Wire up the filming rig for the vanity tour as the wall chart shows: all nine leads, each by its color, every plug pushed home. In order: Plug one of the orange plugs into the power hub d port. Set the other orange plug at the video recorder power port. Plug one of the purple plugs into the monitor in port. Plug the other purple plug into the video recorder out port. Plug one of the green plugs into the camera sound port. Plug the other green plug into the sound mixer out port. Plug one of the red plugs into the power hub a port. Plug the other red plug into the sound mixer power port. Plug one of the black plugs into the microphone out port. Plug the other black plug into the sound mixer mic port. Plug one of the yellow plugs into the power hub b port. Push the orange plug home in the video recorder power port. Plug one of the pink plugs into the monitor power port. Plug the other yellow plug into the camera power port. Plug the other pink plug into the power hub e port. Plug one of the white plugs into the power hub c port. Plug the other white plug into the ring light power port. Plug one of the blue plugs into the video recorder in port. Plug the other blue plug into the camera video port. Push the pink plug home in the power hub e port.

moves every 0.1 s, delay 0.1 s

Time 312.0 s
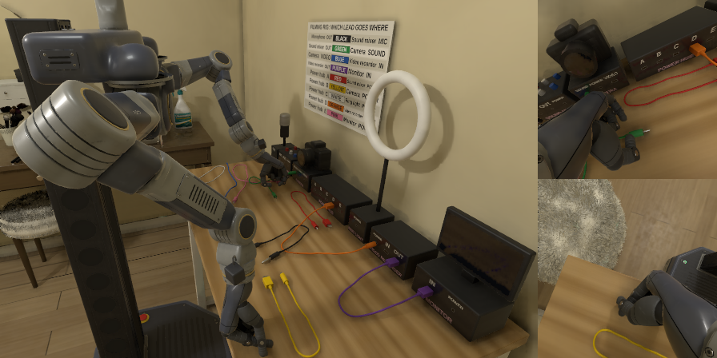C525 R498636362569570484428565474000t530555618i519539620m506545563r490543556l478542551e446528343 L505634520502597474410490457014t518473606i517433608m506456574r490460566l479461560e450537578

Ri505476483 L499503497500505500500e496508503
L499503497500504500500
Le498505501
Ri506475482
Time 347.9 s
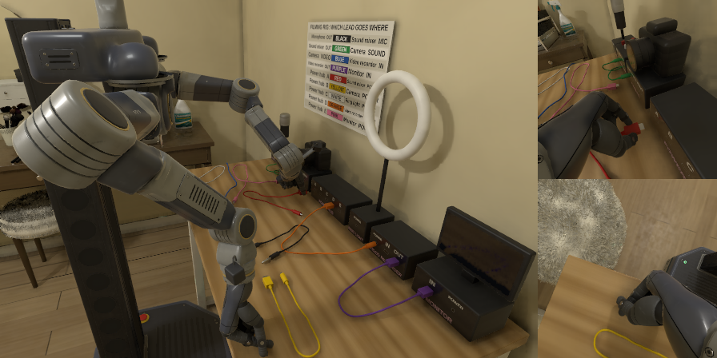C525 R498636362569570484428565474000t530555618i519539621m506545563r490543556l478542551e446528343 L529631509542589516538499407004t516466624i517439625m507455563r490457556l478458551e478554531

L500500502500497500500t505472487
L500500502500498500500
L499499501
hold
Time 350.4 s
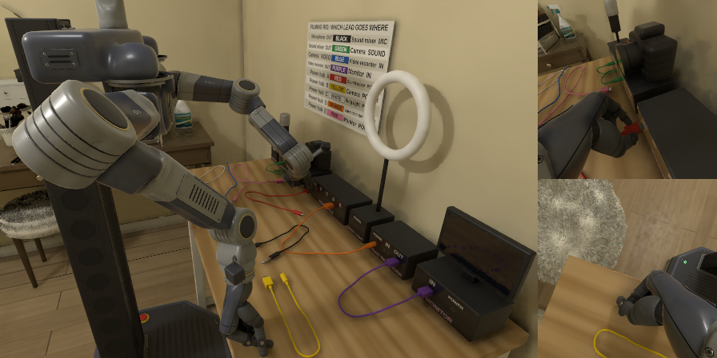C525 R498636362569570484428565474000t530555618i519539621m506545563r490543556l478542551e446528343 L535631512541589517537501407004t517466624i517439625m507455563r490457556l478458551e479554529

L501500501
hold
hold
L501499502
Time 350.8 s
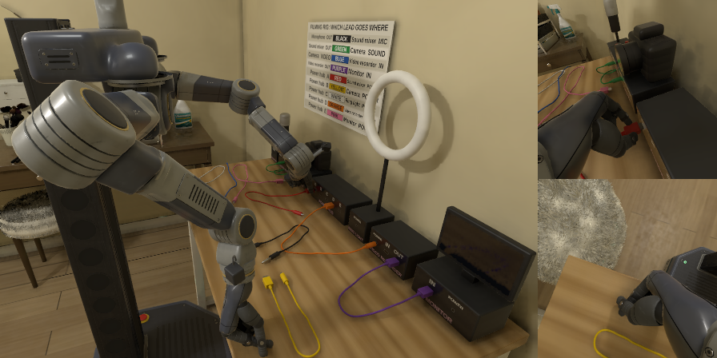C525 R498636362569570484428565474000t530555618i519539621m506545563r490543556l478542551e446528343 L536631512541590517537501407004t517466623i517438625m507455563r490457556l478458551e479554529

L502499502t504473488
L503499503
L503500503
L504500503
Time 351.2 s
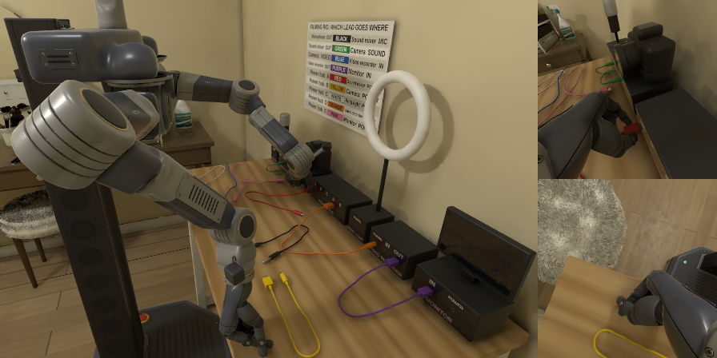C525 R498636362569570484428565474000t530555618i519539621m506545563r490543556l478542551e446528343 L536631512541590517537501407004t516466623i517438625m507455563r490457556l478458551e479554529

hold
hold
L504499503
L506499503
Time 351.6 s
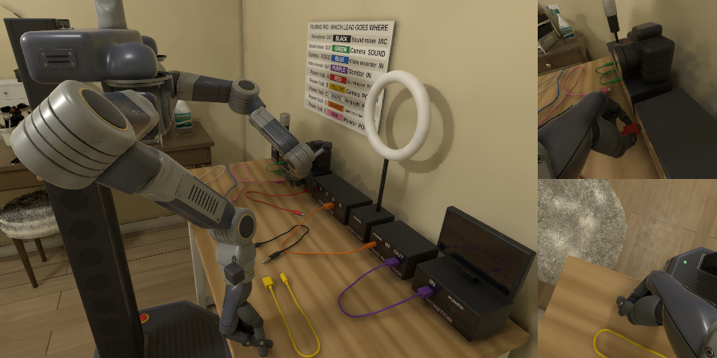C525 R498636362569570484428565474000t530555618i519539621m506545563r490543556l478542551e446528343 L537631513541590517537501407004t515466623i516438625m507455563r490457556l478458551e479554528

L507500503
L507500503
L506500503
hold
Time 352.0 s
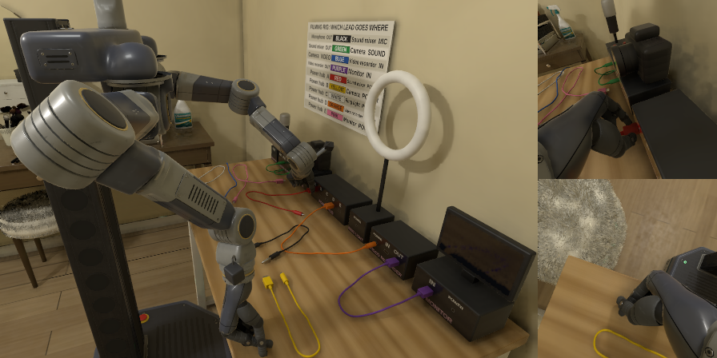C525 R498636362569570484428565474000t530555618i519539621m506545563r490543556l478542551e446528343 L538630513541590517537501407004t515466623i516438625m507455563r490457556l478458551e479554528

L505500503
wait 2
L502500502t508473489
L498500501
L496500500
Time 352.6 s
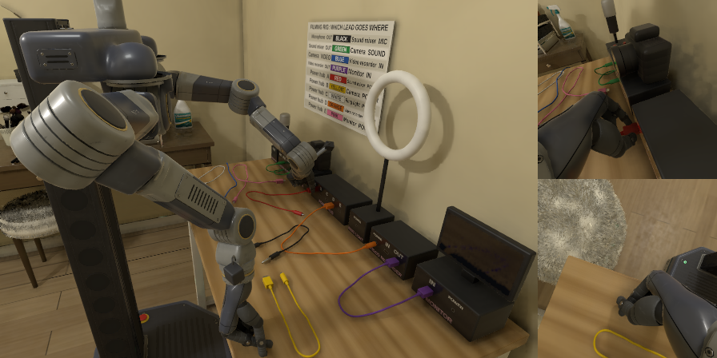C525 R498636362569570484428565474000t530555618i519539621m506545563r490543556l478542551e446528343 L537630513541590517537501407004t516466624i516438625m507455563r490457556l478458551e479554528

L495500499
hold
hold
Lt502472488i504529486
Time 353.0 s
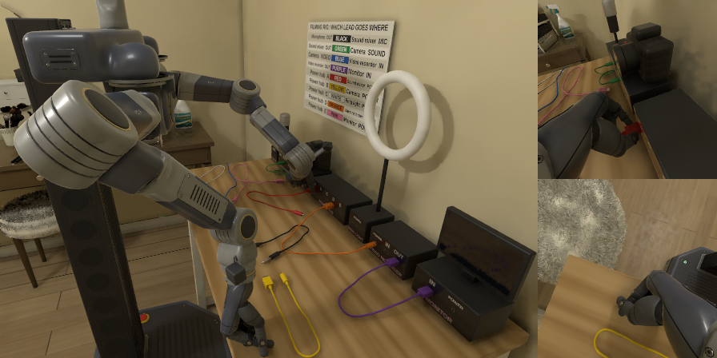C525 R498636362569570484428565474000t530555618i519539621m506545563r490543556l478542551e446528343 L537631513542589517536501407005t519466624i517439625m507455563r490457556l478458551e479554529

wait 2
Lt501485495i501515494
L498499500t501500500i501500500
Lt501501500i501499500
L498500500t501502500i501497500
L499500501t500503500i500497500
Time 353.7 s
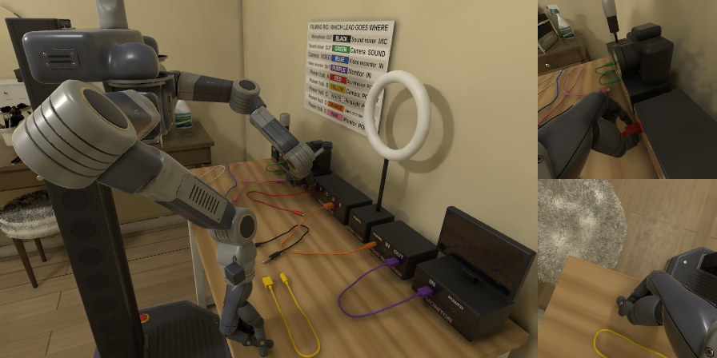C525 R498636362569570484428565474000t530555618i519539621m506545563r490543556l478542551e446528343 L537631512541589517537501407008t519469624i517436625m507455563r490457556l478458551e479554528

Lt499507500i500494500m500501503r500501502l500501501
Lt498507500i499495500m500501507r500504504l501502505
Lt497504500m500502507r500501505l500501503
L498498500i499499500m500500507r500501503l501501506
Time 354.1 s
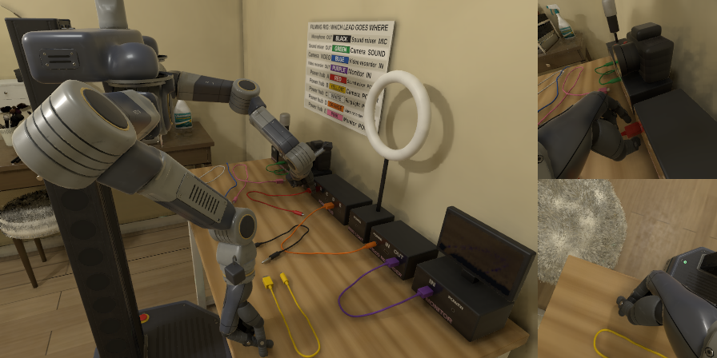C525 R498636362569570484428565474000t530555618i519539621m506545563r490543556l478542551e446528343 L537631513541589517537501407017t517476624i516431625m507456569r490460560l478460554e479554528

L495492499i499500500m500500505r500499504l500501504
L492486499500501500500e499496508
L491487498500503500500r500499503
L489492496499505501500r500500502l501500501
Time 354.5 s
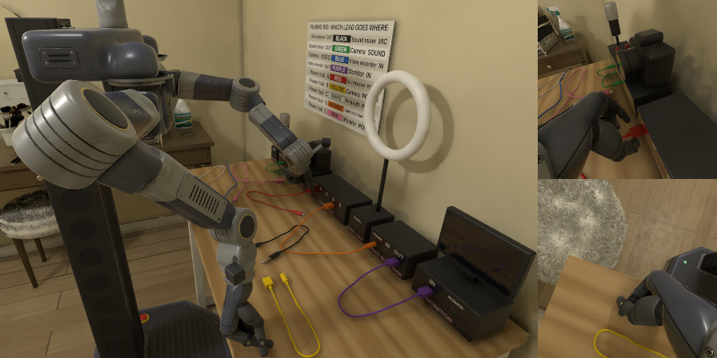C525 R498636362569570484428565474000t530555618i519539621m506545563r490543556l478542551e446528343 L534626512542589516535501406017t516476624i515430625m507457574r490459564l478461558e479552531

L487496494499510502500
L486499492499515502500r500501501
L486499489499517502500r500501501
L487499487499518503500
